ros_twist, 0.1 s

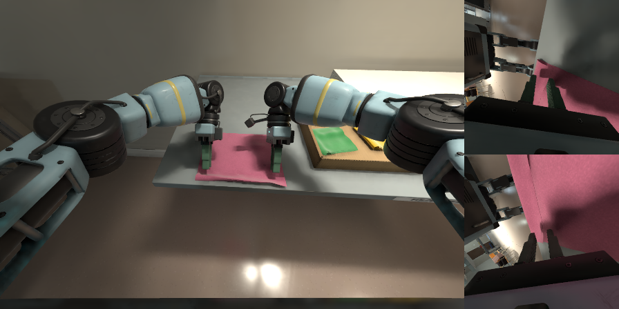R 516 -131 30, -66 4 -75, 75 -5 -66, 22. L 528 77 29, -66 4 -75, 75 -5 -66, 22. Base. Head 0 49. Camera 216 0 430, 66 0 -75, 0 -100 0

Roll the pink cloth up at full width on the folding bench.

right_twist: {linear: {x: 0.017, y: 0.000, z: 0.015}, angular: {x: -0.03, y: -0.22, z: 0.00}}
right_gripper: {position: 0.028}
left_twist: {linear: {x: 0.025, y: 0.000, z: 0.009}, angular: {x: 0.00, y: -0.13, z: 0.01}}
left_gripper: {position: 0.028}
cmd_vel: {linear: {x: 0.000, y: 0.000}, angular: {z: 0.00}}
head: {pan: 0.00, tilt: 0.00}
